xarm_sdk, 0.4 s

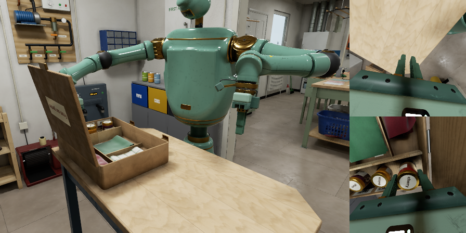R 572 -322 99, -1 0 -100, 98 -20 0, 51. L 385 359 182, 17 2 -98, -98 -10 -17, 13. Base. Camera 1068 577 438, -78 -55 -30, -58 82 1
right.set_servo_cartesian([572.3, -321.5, 99.1, -179.7, 0.2, 78.5])
right.set_gripper_position(395)
left.set_servo_cartesian([385.5, 359.5, 181.8, -170.1, 0.1, -84.4])
left.set_gripper_position(103)
base.move(0.0, 0.0, 0.0)

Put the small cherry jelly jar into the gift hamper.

right.set_servo_cartesian([572.4, -321.8, 89.1, -179.8, 0.2, 78.5])
right.set_gripper_position(332)
left.set_servo_cartesian([385.3, 359.6, 181.9, -170.0, 0.1, -84.4])
